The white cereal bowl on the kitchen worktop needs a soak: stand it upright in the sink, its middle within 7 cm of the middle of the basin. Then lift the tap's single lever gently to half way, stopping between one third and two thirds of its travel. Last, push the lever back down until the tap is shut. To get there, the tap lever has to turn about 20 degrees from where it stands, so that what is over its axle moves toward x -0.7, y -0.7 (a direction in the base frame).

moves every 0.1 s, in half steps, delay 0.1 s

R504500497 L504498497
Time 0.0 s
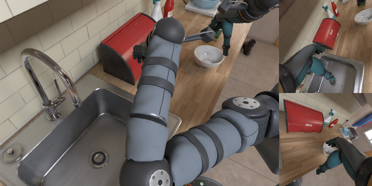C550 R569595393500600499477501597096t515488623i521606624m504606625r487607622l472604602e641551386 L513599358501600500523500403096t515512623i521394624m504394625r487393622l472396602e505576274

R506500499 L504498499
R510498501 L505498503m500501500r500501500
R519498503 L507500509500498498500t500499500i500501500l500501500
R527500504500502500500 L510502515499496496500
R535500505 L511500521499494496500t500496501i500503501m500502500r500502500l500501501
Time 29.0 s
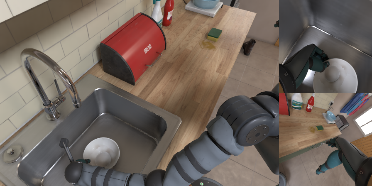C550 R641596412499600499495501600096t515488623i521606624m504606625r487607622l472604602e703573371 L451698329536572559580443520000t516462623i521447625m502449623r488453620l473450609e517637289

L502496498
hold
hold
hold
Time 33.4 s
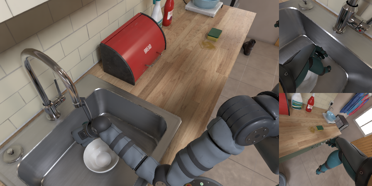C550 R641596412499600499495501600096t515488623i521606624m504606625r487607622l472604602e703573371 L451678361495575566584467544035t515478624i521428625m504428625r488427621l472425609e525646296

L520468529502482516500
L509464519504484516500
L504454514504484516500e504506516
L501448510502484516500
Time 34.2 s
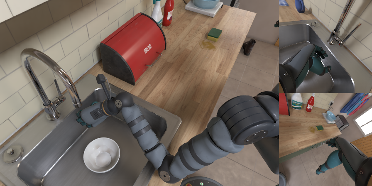C550 R641596413499600499495501600096t515488623i521606624m504606625r487607622l472604602e703573371 L452656369462567564576484562035t515478624i521428625m504428625r488427621l472425609e528649305

L499438506502486514500e483490525
L493438507502486514500
L488442504502486514500
L486444502502486514500
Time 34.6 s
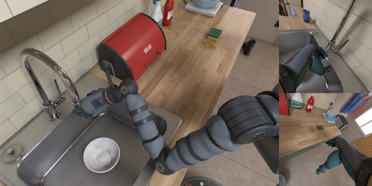C550 R641596412499600499495501600096t515488623i521606624m504606625r487607622l472604602e703573371 L450643370448561559570491571035t515478624i521428625m504428625r488427621l472425609e524647311

L482448501502488512500
L478452499504488512500
L476460499503490510500e478482517
L474468502501492510500
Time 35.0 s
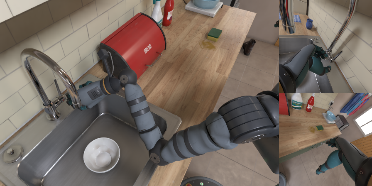C550 R641597413499600499495501600096t515488623i521606624m504606625r487607622l472604602e703573371 L445632370438556555564496576035t515478624i521428625m504428625r488427621l472425609e520644316

L472474502501492508500
L472478502501492508500
L476484499501494506500
L478486499501496506500
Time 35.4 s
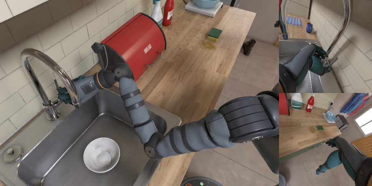C550 R641597413499600499495501600096t515488623i521606624m504606625r487607622l472604602e703573371 L438628371432552552560499580035t515478624i521428625m504428625r488427621l472425609e517640319

L482490501501496504500
L486494500500496502500
L492496499500498502500
L496498499
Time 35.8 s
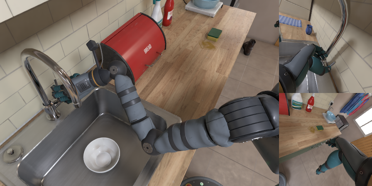C550 R641596412499600499495501600096t515488623i521606624m504606625r487607622l472604602e703573371 L434626371430550550558500581035t515478624i521428625m504428625r488427621l472425609e515639321

L500498498500500502500
hold
hold
L500502502
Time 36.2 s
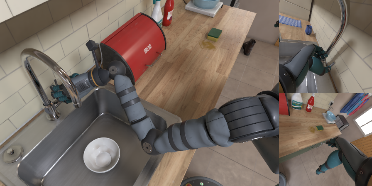C550 R641596412499600499495501600096t515488623i521606624m504606625r487607622l472604602e703573371 L434626371429550550558500581035t515478624i521428625m504428625r488427621l472425609e515639321

L495504505t500499500i500501500m500501500r500501500l500501500
L489508508t500495500i500502500
L485510510t500498500r500502500l500502500
L482512513t500497500
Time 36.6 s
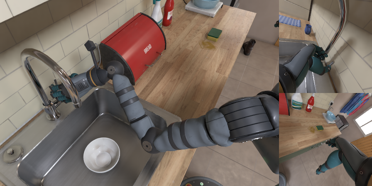C550 R641596412499600499495501600096t515488623i521606624m504606625r487607622l472604602e703573371 L431628373429550550558500581031t515475624i521430625m504429625r488429621l472426609e515638323

L482514515t500493499i500504499m500502500r500502500l501503500
L482514515t499500500i500501500m500499500
L484512512t500497499i500503500m500501500
L489508510t500503500i500500501m500502500r500501500
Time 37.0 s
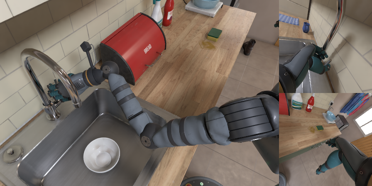C550 R641596413499600499495501600096t515488623i521606624m504606625r487607622l472604602e703573371 L427632377429550550558500581027t515473624i521432625m504429625r488430621l473429609e514636326

L493506505
Li500499500
Lt500501501
hold
hold
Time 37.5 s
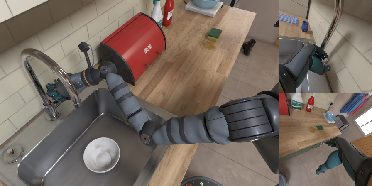C550 R641596412499600499495501600096t515488623i521606624m504606625r487607622l472604602e703573371 L425632378429550550558500581028t515475625i521432625m504431625r488431621l473429609e514636327

Lt500497500i500503500m500502500r500502500l500502500
Lt500494500i500505500m500504500r500505500l500505500
Li500505500m500504500
Lt500495500i500505500m500504500r500505500l500505500
Lt500495500i500505500m500504500r500505500l500505500
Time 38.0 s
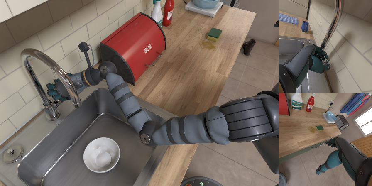C550 R641596412499600499495501600096t515488623i521606624m504606625r487607622l472604602e703573371 L425632378429550550558500581018t515469625i521437625m504435625r488436621l473434609e514636327

Lt500495500i500505500m500504500r500505500l500505500
Lt500500499i500506500m500504501r500505500l500505500
Lt500501499i500506500m500504500r500505500l500505500
Li500506500m500505500r500505500l500505500
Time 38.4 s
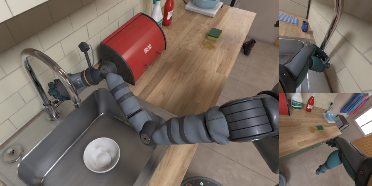C550 R641597413499600499495501600096t515488623i521606624m504606625r487607622l472604602e703573371 L426632378429550550558500581010t515467625i521443626m504440626r488442622l473440609e514636327

Li500505500m500506500r500505500l500505500
Lm500505500r500505500l500505500
Lt500495499i499503498m500500499r500505500l500505500
Lt501486496i499507497m500501498
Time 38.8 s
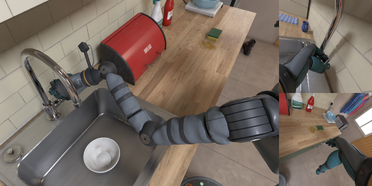C550 R641596412499600499495501600096t515488623i521606624m504606625r487607622l472604602e703573371 L425632378429550550558500581008t515469624i521448626m504445626r488448622l472446609e514636326

Lt502479493i499510495m500503497
Lt502479493m500505498r501504498
Li499511496m500506498l500501500
Lr501505497
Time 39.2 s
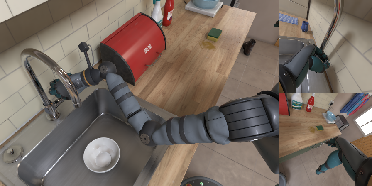C550 R641596413499600499495501600096t515488623i521606624m504606625r487607622l472604602e703573371 L425633378429550550558501581004t515466624i522449625m504444625r488449622l472449609e514636327

hold
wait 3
L504498497502500502500
L506498497
L505498495503500504500
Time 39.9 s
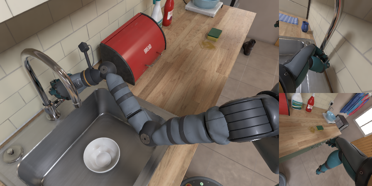C550 R641596412499600499495501600096t515488623i521606624m504606625r487607622l472604602e703573371 L425633378429549551558500581004t515466624i522449626m504444625r488449622l472450609e514636326

L507500495505500505500
L509500495505500505500
L511500494505500507500e502506488
L511500492505500509500
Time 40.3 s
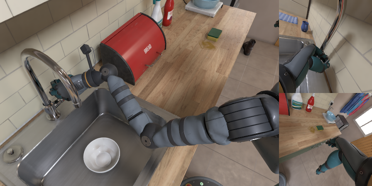C550 R641596412499600499495501600096t515488623i521606624m504606625r487607622l472604602e703573371 L426633377427545552558501581004t515466624i522449626m504445625r488449622l472450609e515638324

L511500492507500509500
L513500492507500509500
L513502492507500509500
L513502492507500509500
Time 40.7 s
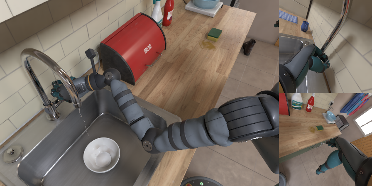C550 R641596413499600499495501600096t515488623i521606624m504606625r487607622l472604602e703573371 L428633377424537554558501581004t515466624i522449626m504445625r488449622l472450609e517640321

L513502492507500509500
L513502492508500511500
L513502492508500511500
L513504492507500509500
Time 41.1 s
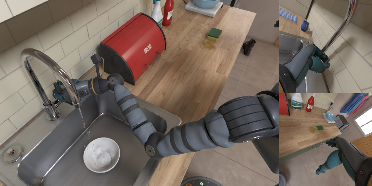C550 R641596412499600499495501600096t515488623i521606624m504606625r487607622l472604602e703573371 L429633375422529555558502581004t515466624i522449626m504445625r488449621l472450609e519643318

L511502494505500509500
L509502495505500509500t501479492r500504498
L509502495505500507500
L509504495505500505500
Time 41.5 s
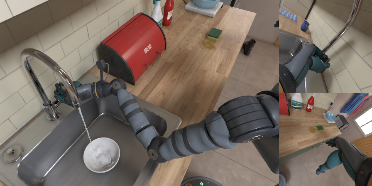C550 R641596412499600499495501600096t515488623i521606624m504606625r487607622l472604602e703573371 L430633375420521556558503581004t515466624i522449626m504445625r487450621l472450609e521644316

L509504495505500505500
L507502495505500503500
hold
L506500497502500502500
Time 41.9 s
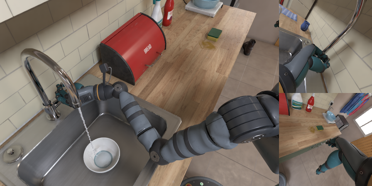C550 R641596412499600499495501600096t515488623i521606624m504606625r487607622l472604602e703573371 L431634374419517557558502582004t515466624i522449626m504444625r487450621l472450609e522645316

hold
hold
L504500497
hold
